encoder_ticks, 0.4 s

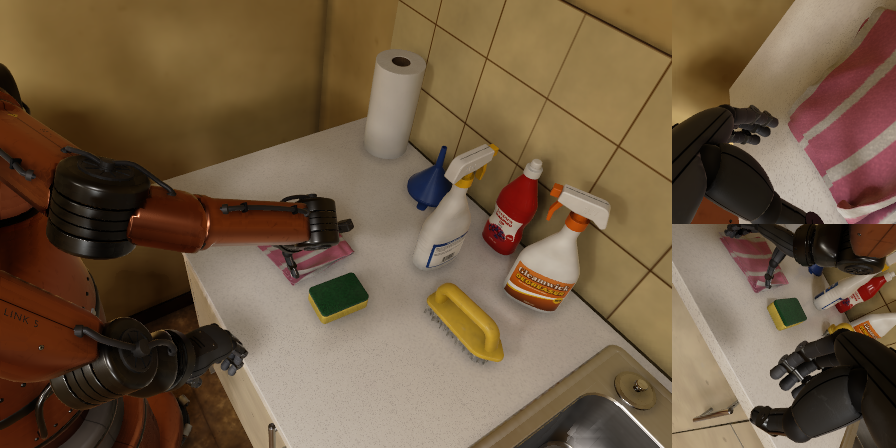R joints -15 38 -11 118 -110 -18 56, 449 -30 142, 0 0 -100, 47 88 0, 27, tips 13 19 105, 18 59 105, 3 59 105, -11 59 102. L joints -33 94 -78 82 38 75 113, 451 263 39, -4 -1 -100, 80 -60 -2, 81, tips 13 21 97, 18 -97 99, 3 -99 100, -11 -99 97. Torso joints 255. Camera 631 -305 768, -9 68 -73, 97 22 8
1882,2476,1928,3386,800,1838,2682,27,13,19,105,18,59,105,3,59,105,-11,59,102,1676,3116,1164,2976,2485,2901,3332,81,13,21,97,18,-97,99,3,-99,100,-11,-99,97,255

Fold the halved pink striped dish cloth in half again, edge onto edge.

1881,2476,1928,3386,800,1837,2683,27,12,19,104,18,60,105,3,59,105,-11,59,102,1703,3140,1183,2952,2501,2881,3351,81,13,17,100,18,-91,102,3,-93,103,-11,-96,99,255
